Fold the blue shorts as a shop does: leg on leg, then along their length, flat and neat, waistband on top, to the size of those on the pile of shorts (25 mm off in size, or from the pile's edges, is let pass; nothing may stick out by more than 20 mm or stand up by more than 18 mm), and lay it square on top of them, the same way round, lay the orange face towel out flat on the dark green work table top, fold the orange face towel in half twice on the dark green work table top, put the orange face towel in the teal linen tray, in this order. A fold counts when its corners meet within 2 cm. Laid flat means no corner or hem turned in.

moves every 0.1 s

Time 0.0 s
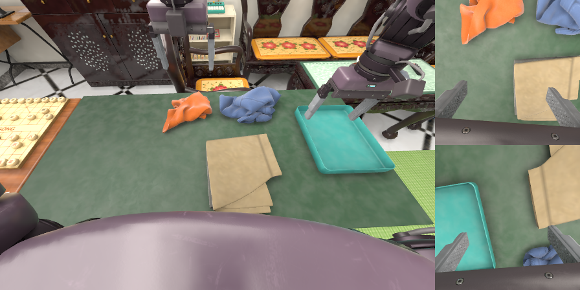C558 R579576321500600500400500503110e608496251 L482555346500600500600500496110e438490284 E502558

R499499499 L499500499
hold
R501498500501500500500
R505497500502499501500
R509496501503499502500 L499499498
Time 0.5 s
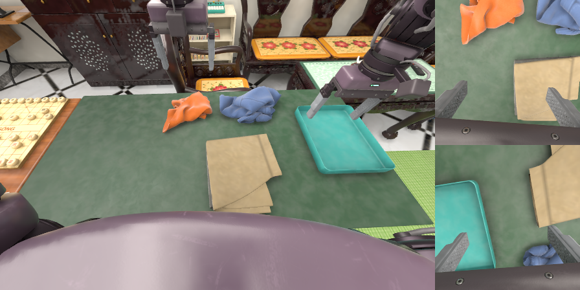C558 R581576321499600502400499503110e609496250 L482556346500600500600500496110e438490284 E502558

R513495502504499502500
R516494503505498503500
R519494503505498503500
R522495503506497503500e510509485
R524495503508496504500
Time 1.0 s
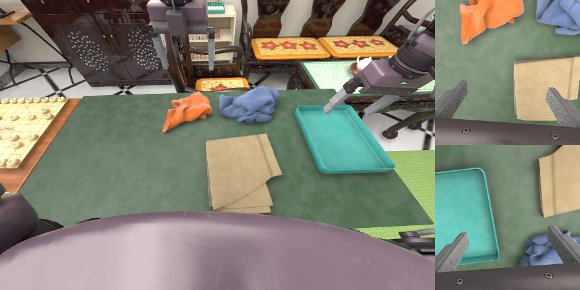C558 R592573324492599512400492498110e614501242 L482555346500600500600500496110e438490284 E502558

R525496502509496505500
R526499502509495505500
R525503502509493504500e515521484
R524506503510492504500
R521509504511491505500 L498500499
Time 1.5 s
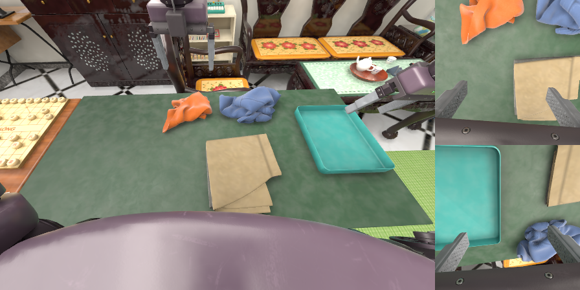C558 R604574326481595526402485485110e623514232 L482555346500600500600500496110e438490284 E502558

R517513505511489505500
R512517508511488503500e513535496
R506520511512486503500e513539501
R499522514512484502500e511541506
R491523518512482501500e509541513
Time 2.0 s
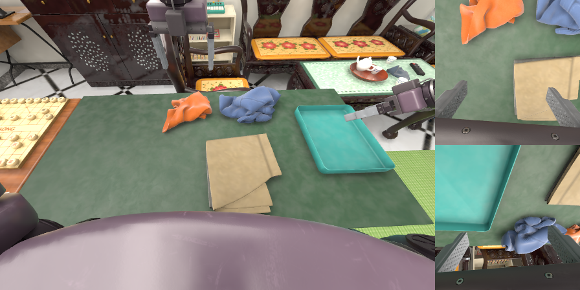C558 R609585333464584540413485454110e630534230 L482555346500600500600500496110e438490284 E502558

R482525521513480500500e507541519
R474523525514478499500
R467520528514477497500e500535530
R460518529514476495500e498532536
R454513530515474493500e494525540
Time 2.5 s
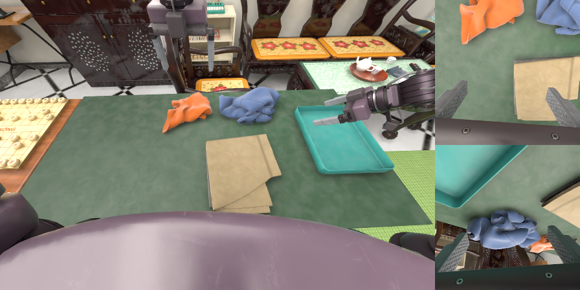C558 R592598348449576541442505419110e632554243 L482556346500600500600500496110e437490285 E502558

R450509530516472491500e491518543
R448507529516471489500e487511545
R447505527516471487500e484505546
R447504524516470486500e482498546
R450503521516470484500e480493545
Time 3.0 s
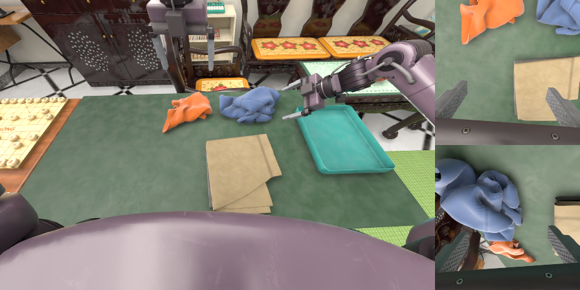C558 R567601362445576534492536407110e625558267 L482556346500600500600500496110e437490284 E502558

R455501520516470482500e476488543
R460501518515470480500e474480541
R466501516514471479500 Le503501502
R474499515514472478500e472477532
R480497514513473478500e471474528
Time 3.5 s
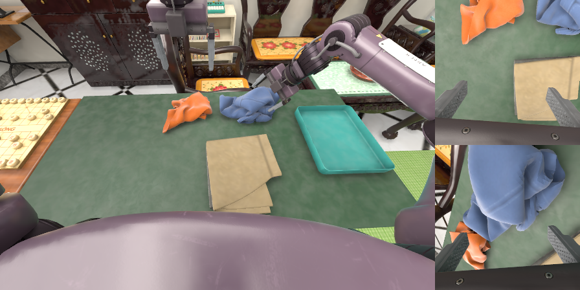C558 R546603373461587529562548438110e611548287 L482556346500600500600500496110e438490284 E502558

R487497514512475478500e472473523
R492492515511478478500
R497489515510480479500e473473515
R500488514509482480500
R503486513508485481500e477477508
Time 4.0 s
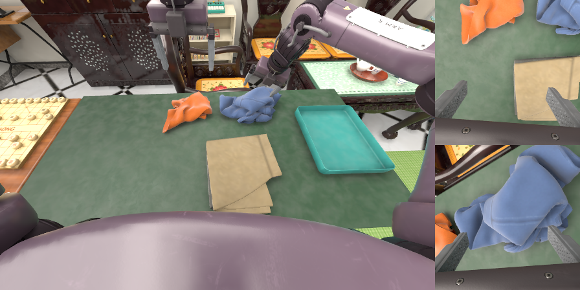C558 R544598382485593535594524477110e598533296 L482556346500600500600500496110e438490284 E502558

R504486512507487483500
R505485511506490486500e481483504
R505487508504492488500
R504489506503494490500
R503492504503496493500
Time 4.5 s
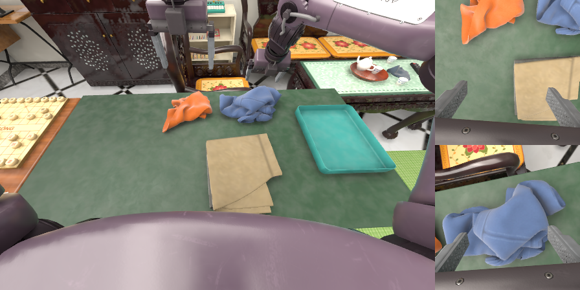C558 R547591387501591541600502495110e589524298 L482555346500600500600500497110e438490283 E502558

R501495501502497497500
hold
R500499499500500500500
hold
hold
hold
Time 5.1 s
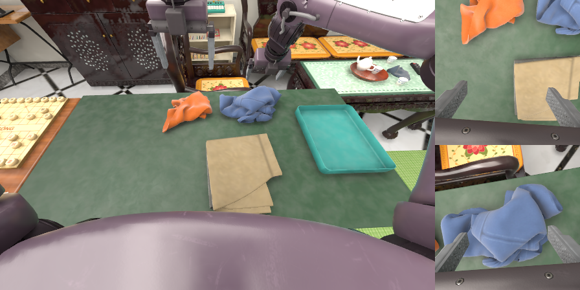C558 R547590388501591542600500497110e589523298 L482555346500600500600500496110e438490283 E502558

hold
R500499498
R499498497
hold
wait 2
R499501499500503501500
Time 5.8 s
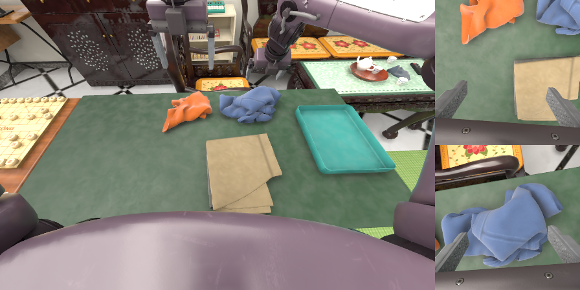C558 R547590387501591542600500497110e589523298 L482555346500600500600500496110e438490283 E502558

R498502499500507502500
R496503499499510503500
R495505499499512504500
R495506499499514505500e490503506
R495505499499514505497
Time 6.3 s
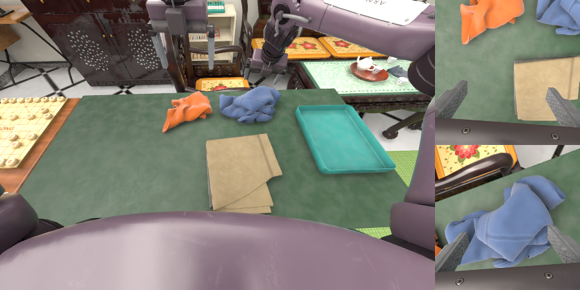C558 R545592387503591540597507477110e586524300 L482555346500600500600500496110e438490283 E502558

R495504499499514505507e489500506
R494505498499514505500
R494506498499514505500e489501505
R495507499499514505505
R495505499499513505500e488502504
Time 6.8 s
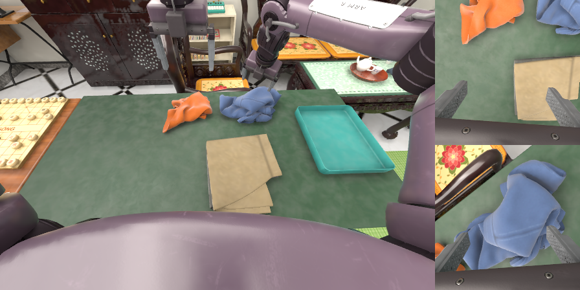C558 R542596387505593537586515452107e582525302 L482556346500600500600500496110e438490284 E502558

R495505498498513505500
R495504499499514505500e489502505
R495506498499514505500
R495506498499514505500
R495506498499514505500e489505504
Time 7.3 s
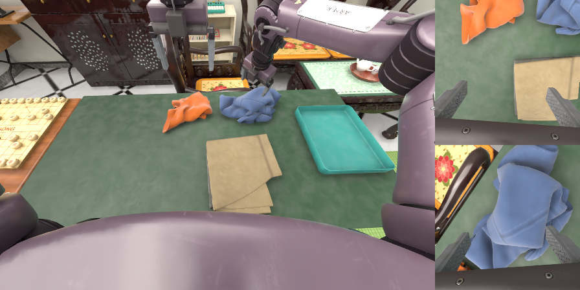C558 R540600387505594533569521430105e578526303 L482556346500600500600500496110e438490284 E502558

R495505498499514505500
R495504498499513505497e489503504
R494505499499513505507
R495505499499514505500
R495506499499514505500e489504505
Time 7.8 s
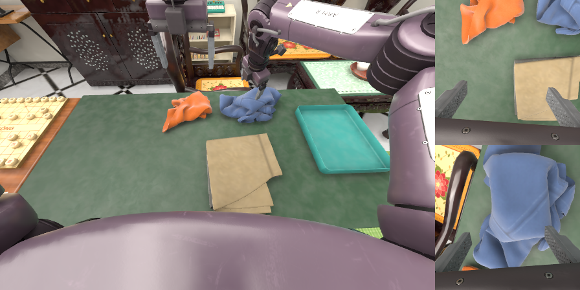C558 R537602387504595530548525416102e574527305 L482555346500600500600500496110e439489283 E502558

R495506499499514505500
R494505499499514505500
R495506498499514505497e490506504
R495506498499513505500
R495505499499513505500
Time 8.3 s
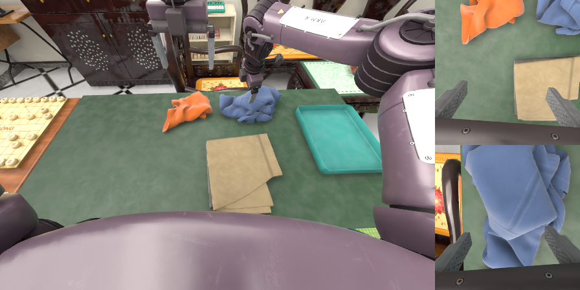C558 R534606387503596527519526405102e571529306 L482555346500600500600500496110e439490283 E502558

R495506499498514505500
R495507500499514504500
R496510500499510503500
R498513501499506502500
R500516502
